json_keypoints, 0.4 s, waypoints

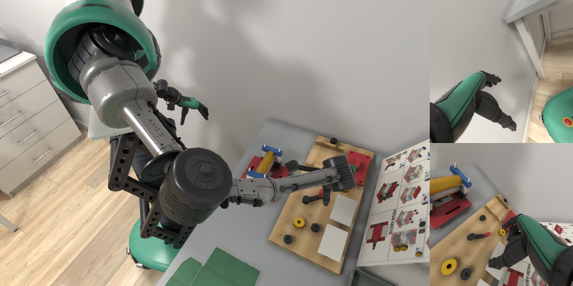R 485 -355 903, 8 -6 -100, 59 80 0, 55, tips 15 -1 125, 15 95 125, 6 44 74, -10 40 66, -21 39 60. L 185 246 744, 0 0 -100, -100 0 0, 96, tips 15 12 123, 21 -106 124, 4 -106 125, -13 -107 122, -28 -104 102. Base. Camera 126 -722 1579, 10 69 -72, 97 -24 -9
{"right": {"points": [475.8, -348.2, 1022.6, 462.9, -385.3, 903.2, 507.6, -324.6, 903.3], "thumb": [14.8, -1.4, 124.5], "index": [14.5, 94.5, 125.2], "middle": [6.0, 43.6, 74.3], "ring": [-10.0, 39.8, 65.8], "little": [-21.2, 38.8, 59.9]}, "left": {"points": [184.5, 246.2, 864.5, 126.6, 246.6, 744.4, 242.6, 246.4, 744.5], "thumb": [15.0, 12.0, 123.1], "index": [21.1, -105.7, 124.2], "middle": [4.0, -106.2, 125.3], "ring": [-12.5, -106.9, 121.5], "little": [-28.2, -104.4, 102.2]}, "base": [0.0, 0.0, 0.000]}

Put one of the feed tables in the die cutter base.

{"right": {"points": [487.0, -369.2, 986.8, 467.5, -403.0, 867.0, 521.5, -348.6, 867.4], "thumb": [14.9, -1.1, 124.5], "index": [14.6, 94.7, 125.2], "middle": [6.0, 43.6, 74.4], "ring": [-10.1, 40.4, 65.1], "little": [-20.9, 38.7, 60.0]}, "left": {"points": [185.4, 246.5, 865.0, 127.4, 246.5, 745.0, 243.4, 246.5, 745.0]}}
